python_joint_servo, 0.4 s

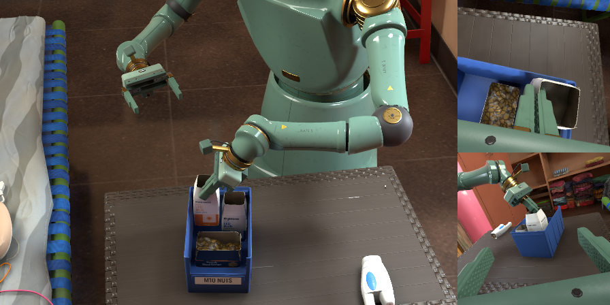R joints 9 39 -1 116 -76 55 -94, 511 -184 640, 44 89 -7, 89 -45 -7, 110. L joints 88 40 -78 100 79 -61 24, 656 98 582, 34 -45 -83, -79 -61 1, 2. Torso joints 39. Camera 1611 937 1740, -60 -49 -63, -63 78 0
right.servo_j([0.166, 0.675, -0.018, 2.027, -1.330, 0.963, -1.643])
right.gripper.move(0.110)
left.servo_j([1.533, 0.700, -1.364, 1.743, 1.376, -1.059, 0.410])
left.gripper.move(0.002)
torso.move(0.039)

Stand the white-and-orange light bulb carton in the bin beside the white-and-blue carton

right.servo_j([0.165, 0.675, -0.018, 2.026, -1.329, 0.964, -1.644])
left.servo_j([1.432, 0.655, -1.375, 1.643, 1.272, -0.949, 0.339])
left.gripper.move(0.000)
